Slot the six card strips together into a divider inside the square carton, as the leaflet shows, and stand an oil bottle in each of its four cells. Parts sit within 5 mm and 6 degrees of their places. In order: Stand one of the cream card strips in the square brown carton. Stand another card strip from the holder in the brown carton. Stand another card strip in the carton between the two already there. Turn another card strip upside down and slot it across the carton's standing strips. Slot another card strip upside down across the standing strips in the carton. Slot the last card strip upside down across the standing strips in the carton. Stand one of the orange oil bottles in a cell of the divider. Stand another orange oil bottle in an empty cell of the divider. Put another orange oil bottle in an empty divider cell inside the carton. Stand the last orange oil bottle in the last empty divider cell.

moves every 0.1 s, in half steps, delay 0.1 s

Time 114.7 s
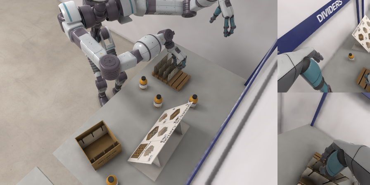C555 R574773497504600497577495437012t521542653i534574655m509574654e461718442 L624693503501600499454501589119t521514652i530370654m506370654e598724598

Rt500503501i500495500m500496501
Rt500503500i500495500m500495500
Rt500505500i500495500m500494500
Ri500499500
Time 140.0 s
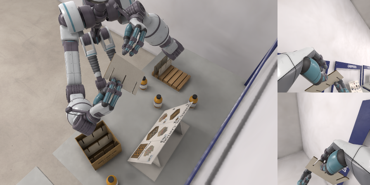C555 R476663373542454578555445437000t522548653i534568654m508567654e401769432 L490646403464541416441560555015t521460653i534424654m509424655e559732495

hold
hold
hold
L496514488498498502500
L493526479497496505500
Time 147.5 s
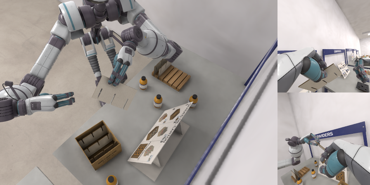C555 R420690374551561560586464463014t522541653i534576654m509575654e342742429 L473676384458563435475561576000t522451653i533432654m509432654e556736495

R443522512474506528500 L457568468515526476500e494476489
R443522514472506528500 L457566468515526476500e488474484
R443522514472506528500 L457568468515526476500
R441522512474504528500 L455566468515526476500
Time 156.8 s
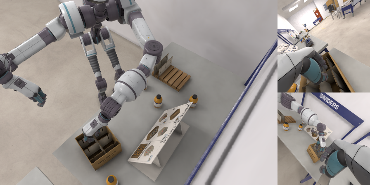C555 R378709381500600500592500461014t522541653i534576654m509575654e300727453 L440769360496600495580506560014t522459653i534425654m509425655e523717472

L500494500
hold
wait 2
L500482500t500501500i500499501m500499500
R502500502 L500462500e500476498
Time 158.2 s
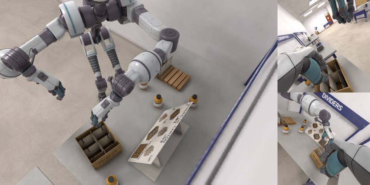C555 R399715396500600499591500458014t522541653i534576654m509575654e301731454 L454740372483598486567522571016t521460654i534424655m509424655e550704486

R583526561500502498500 L566426556493478521500e586476581
R585528563500504498500 L568426555491478521500e578472582
R585526563500504498500 L568424553491480521500e572476585
R585526563500504498500 L566430554493480521500e566488584
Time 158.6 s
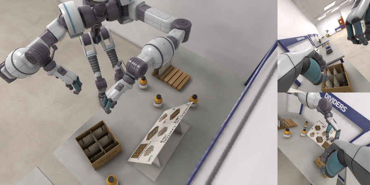C555 R417721409500600499590499456014t522541653i534576654m509575654e307735449 L468723383472593476550536579016t521460654i534424655m509424655e568698503

R583526561500504498500 L566426554493478519500e560488585
R583528561502504498500 L566428554491478519500e554492583
R583526561 L564422554491480519500e550488586
R585528563500502498500 L564430556493480519500
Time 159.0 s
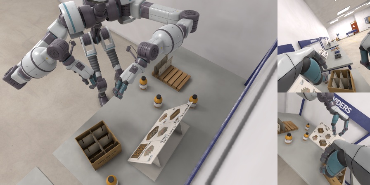C555 R435727422501600499588498453014t522541653i534576654m509575654e319741441 L482707394463586464530548582016t521460654i534424655m509424655e582695521

R585526563500504498500 L566426554491478521500
R583526563500504500500 L566428554491478521500
R585526563500504500500 L564428554491478519500e531502579
R585526563500504498500 L564426554491478519500e527498577
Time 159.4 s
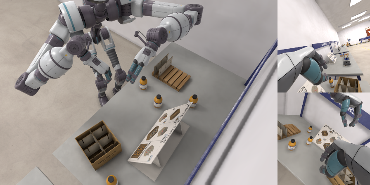C555 R453733435501600499587498450014t522541653i534576654m509575654e338746432 L495691405457577452509556582016t521460654i534424655m509424655e591696539

R583526563e595504471 L564426554491478519500e522500574
R583526563500502498500e587488472 L562426554491478519500e520502570
R583526563500504498500e593488475 L562428554491480519500e515504569
R583526563500504498500e591478475 L564428554491480519500e513502565
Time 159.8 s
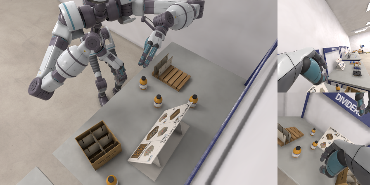C555 R472739448502600499585498448014t522541653i534576654m509575654e359747425 L509675417456566440487562577016t521460654i534424655m509424655e596696555

R585526563500504498500e598482480 L564428554493478519500e511500563
R585526563e601476484 L562426554491478519500e508498559
R583526563500502498500e602474490 L562426552491478519500e506498558
R583524563500504498500e604478496 L562428552491478519500e503496554
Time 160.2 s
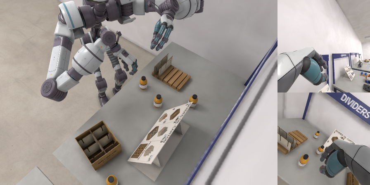C555 R490745462502600498584497445014t522541653i534576654m509575654e381743420 L523658428457555429466563570016t521460654i534424655m509424655e599696569

R585522563502504498500e605466498 L558430553491478519500e503494548
R585522563500504498500e605470504 L555436549492480517500e502494542
R585520563500504498500e606464510 L544448538494484513500e500494530
R586520565e605460514 L530464524495488509500
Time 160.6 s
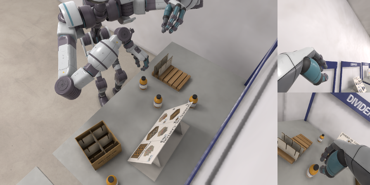C555 R511751477502600498582497442014t522541653i534576654m509575654e410735420 L537641440462544418446561558016t521460654i534424655m509424655e599694581

R583518563500502498500e604468522 L514482510497494505500
R585518563500504498500e602448524
R588516565e596420523
R586514565500504498500e595438531
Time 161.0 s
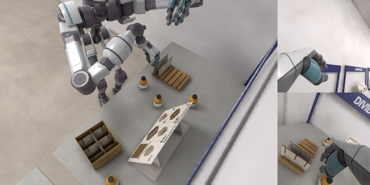C555 R527754489502600497580496440014t522541653i534576654m509575654e427727424 L540638442464541416442560555016t521460654i534424655m509424655e599694582

R586512565e597478545 L500500502
R586514565502504498500e594492552
R583514561e583456549
R574516556500502498500e573422546
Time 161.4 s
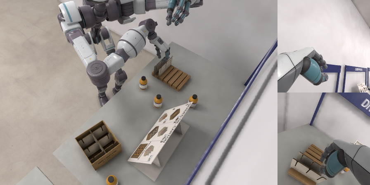C555 R546758502503600497578496438014t522541653i534576654m509575654e448719433 L540638442464541416442560554016t521460654i534424655m509424655e599694582

R552522539500502498500e549444534
R527528521e525490519
R509518505
hold
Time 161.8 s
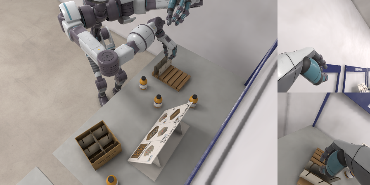C555 R558763511503600496577496437014t522541653i534576654m509575654e461709441 L540638442464541416442560554016t521460654i534424655m509424655e599694582

hold
hold
hold
hold
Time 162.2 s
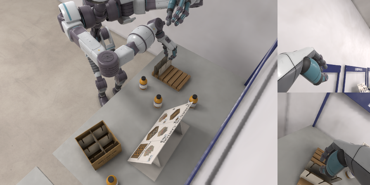C555 R558763511503600497577495437014t522541653i534576654m509575654e460709441 L540638442464541416442560554016t521460654i534424655m509424655e599694582

R503516495
R507530493
R505536495
R504532499
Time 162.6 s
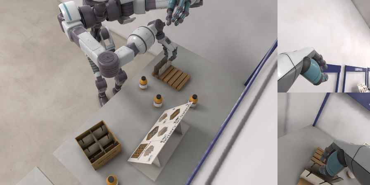C555 R558766510503600497577495437014t522541653i534576654m509575654e460711441 L540638442464541416442560554016t521460654i534424655m509424655e599694582

R502530500
R500526500e498532500
R500516500e498528500
hold
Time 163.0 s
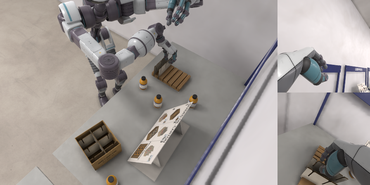C555 R559773510503600497577495437014t522541653i534576654m509575654e460716441 L540638442464541416442560554016t521460654i534424655m509424655e599694582

hold
hold
Rt500504500i500497500m500497500
Rt500505500i500496500m500496500
Rt500505500i500495500
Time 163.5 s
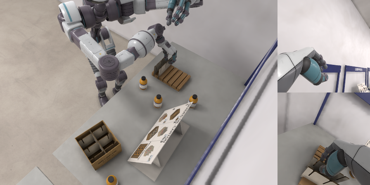C555 R559774510503600497577495437012t522542653i534574654m509574654e460718441 L540638442464541416442560554016t521460654i534424655m509424655e599694582

Rt500505500i500495500m500496500
Rt500504500i500495500m500496500
Rt500504500i500495500m500496500
Rt500499500i499500500m500499500
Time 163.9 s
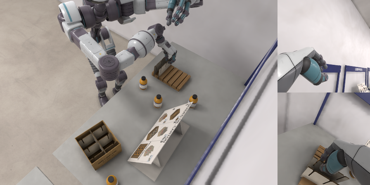C555 R559774510503600497577495437002t522547654i534569655m509569654e460718441 L540638442464541416442560554016t521460654i534424655m509424655e599694582

Rt500506498i499498499m500499499
Rt501513496i498495498m500496498
Rt502518494i498492497m500494497
Rt502516494m500493497
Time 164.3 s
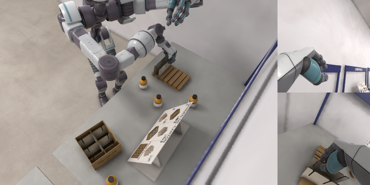C555 R559774510503600497577495437000t522549653i534569655m509569654e460718441 L540638442464541416442560554016t521460654i534424655m509424655e599694582

Ri499491497m499492497
hold
Rt501515495
Ri498492497
Rt502516494
hold
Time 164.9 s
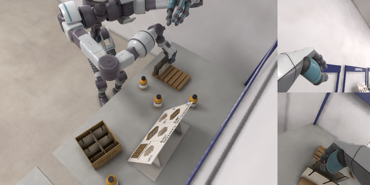C555 R559774510503600497577495437000t522549653i534568655m509568654e460718441 L540638442464541416442560554016t521460654i534424655m509424655e599694582

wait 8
R498480500
R498460500
R498442500
R500430500e502458500
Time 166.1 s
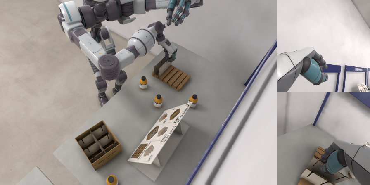C555 R559768510504600497577495437000t522549653i534568655m509568654e460716441 L540638442464541416442560554016t521460654i534424655m509424655e599694582

R500412498e500420500
R497398496500500498500e490372499
R489398481503498494500e463384483 Le500498502
R476410461511496488500e434454459
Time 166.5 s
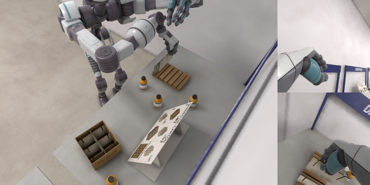C555 R558748509505600497577494437000t522549653i534568655m509568654e459699441 L540638442464541416442560554016t521460654i534424655m509424655e599694582

R459432435518492481500
R448446412523490475500
R442454403524490470500
R443454405524490470500e339564431
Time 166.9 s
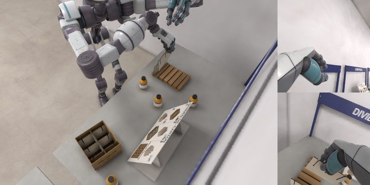C555 R550734496520597510580490441000t522549653i534568655m509568654e439697428 L540638442464541416442560554016t521460654i534424655m509424655e599694583

R443454409524490470500e342562449
R445454409524490470500e339564462
R445456407524490470500
R445458405524490470500
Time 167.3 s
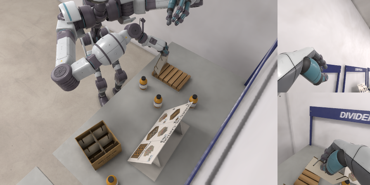C555 R539723478539588528581481444000t522549653i534568655m509568654e405710417 L540638442464541416442560554016t521460654i534424655m509424655e599694582

R445458405524490470500
R447458406526490470500e372554508
R447458408526488468500e381548514
R447458408524488468500
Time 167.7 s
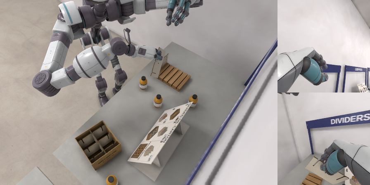C555 R528712459554571545580473447000t522549653i534568655m509568654e377722416 L540638442464541416442560554016t521460654i534424655m509424655e599694582

R447460406524490470500
R449460406526490470500
R449460406526490470500
R451460408526488470500 L498500498
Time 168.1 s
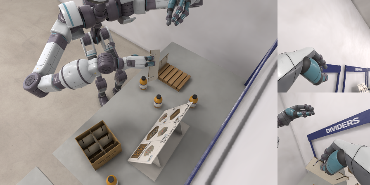C555 R515700438564546562577463448000t522549653i534568655m509568654e356735422 L540638442464541416442560554016t521460654i534424655m509424655e599694582

R451460408526488468500 L486502488
R451462408526490468500 L470506474
R451464408524490470500 L450510456
R451462408524488470500 L434512444e491486418
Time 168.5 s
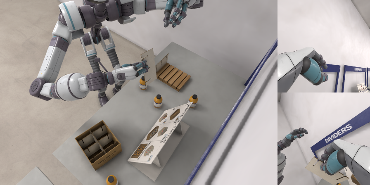C555 R505690422566523571572457447000t522549653i534568655m509568654e357750426 L535639438464541416442560554016t521460654i534424655m509424655e599694578

R451462408526488468500 L423512438e487484409
R451462410526488468500 L421512436e482488401
R454462412526488470500 L421512436e476486398
R454460412526490470500e576540512 L423514436e472488399
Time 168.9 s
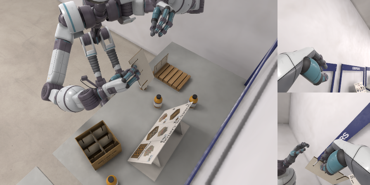C555 R494680403562496578567450444000t522549653i534568655m509568654e367763429 L519641425464541416442560555016t521460654i534424655m509424655e596691559

R454458412524490468500e593540514 L421512438e468490401
R456464413524488468500e601534512 L423516438e463492404
R458460415524488470500e605518512 L425510440e461490410
R461466421524490472500e601510512 L432512445e461494419
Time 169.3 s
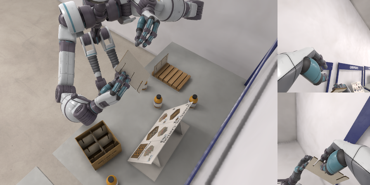C555 R483669385552470580559446441000t522549653i534568655m509568654e385770431 L502644412464541416442560555016t521460654i534424655m509424655e589689538

R469474440519492477500e584504511 L446508459e467496438
R480484460514494484500e555500507 L464506475e478498461
R493492481e529498504 L484502488
Re510500501 L496500499
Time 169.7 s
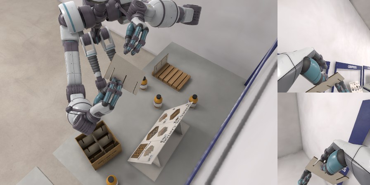C555 R477663373543454578555445437000t522549653i534568655m509568654e401770433 L492646403464541416442560555016t521460654i534424655m509424655e582688525

R502500502 L500500502
hold
hold
hold
hold
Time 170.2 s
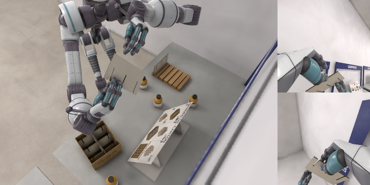C555 R477663373542453578555445437000t522549653i534568655m509568654e402770433 L492646403464541416442560555016t521460654i534424655m509424655e582688524

L500500500
L498502498
L491514491496498503500
L486528484494496503500
L485530478496496501500
L485520476e489512477
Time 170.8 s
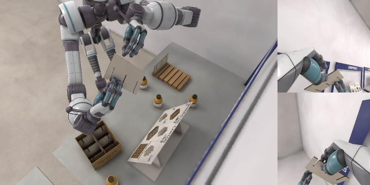C555 R477663373542453578555445437000t522549653i534568655m509568654e402770433 L490648402464539415440561553016t521460654i534424655m509424655e581691521

L487514478498498500500e489504481
L489512479
L494508487
hold
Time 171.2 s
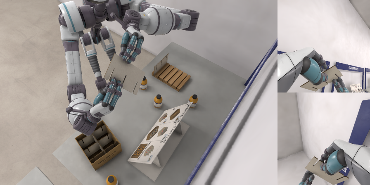C555 R477663373542453578555445437000t522549653i534568655m509568654e402770433 L488652397466538414440561551016t521460654i534424655m509424655e578692517

hold
hold
hold
hold
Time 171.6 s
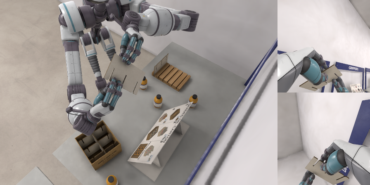C555 R477663373542453578555445437000t522549653i534568655m509568654e402770433 L487652396466537414440561551016t521460654i534424655m509424655e578693516

Lt500495500i500503500m500504500
Lt500494500i500505500m500506500
Lt500494500i500505500
Lt500494500i500505500m500506500
Lt500495500i500505500m500506500
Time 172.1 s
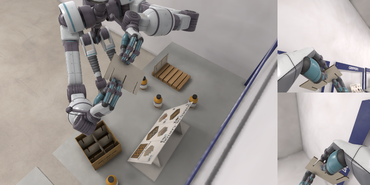C555 R477663373542453578555445437000t522549653i534568655m509568654e402770433 L487652396466538414440561551006t522455654i534428655m509429655e578693516

Lt500495500i500505500m500506500
Lt500500499i500506500m499501499
Lt501491496i499503498m499505497
Lt502482493i498506497m499508495
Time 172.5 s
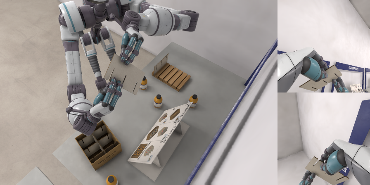C555 R477663373542453578555445437000t522549653i534568655m509568654e402770433 L487652396466537414440561551001t522454654i534432655m510432656e578693516

Lt502475491i498507496m499511495
Lt502477492i498509496
Lt504479492
hold
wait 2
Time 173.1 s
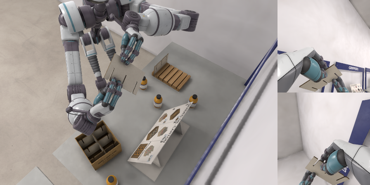C555 R477663373542453578555445437000t522549653i534568655m509568654e402770433 L487652396466538414440561551000t522451653i534432654m509433655e578693516

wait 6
Rt501508498i499496499m500497499
Rt499500500i500499500m500499500
Rt500499500i500501500m500501500
hold
Rt500500499i500501499m500502499
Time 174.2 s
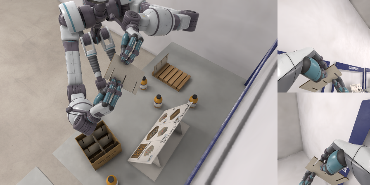C555 R477663373542453578555445437002t522547653i534569655m509568655e402770433 L487652396466538414440561551000t522451653i534432654m509433655e578692516

Rt500499500i500501500m500502500
Rt500495500i500505500m500505500
Rt500494500i500506500m500505500
Rm500504500
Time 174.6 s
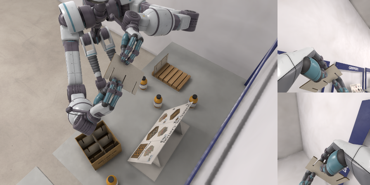C555 R477663373542453578555445437008t522544653i534572655m509572654e402770433 L487652396466538414440561551000t522451653i534432654m509433655e578692516

Rt500498500i500502500
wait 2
R497504492
R491510477
R485516468
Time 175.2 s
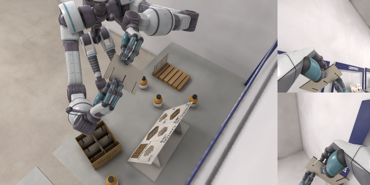C555 R477663372542453578555445437014t522541653i534575655m509575654e402770433 L487652396466537414440561551000t522451653i534432654m509433655e578693516

R485516466
R489512475
R494506489
hold
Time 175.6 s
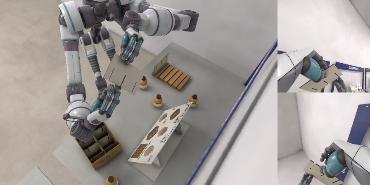C555 R474666366542453578555445437014t522541653i534575655m509575654e402767431 L487652396466538414440561551000t522451653i534432654m509433655e578693516

hold
hold
R488504502495500505500
R474508502489502512500
